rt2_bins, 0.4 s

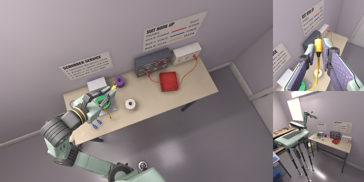R 566 -139 606, 36 -80 -48, -91 -41 0, 17. Base. Camera 329 -139 1268, 28 -14 -95, -45 -89 0

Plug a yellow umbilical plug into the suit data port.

0 128 128 128 128 128 128 255 115 64 128
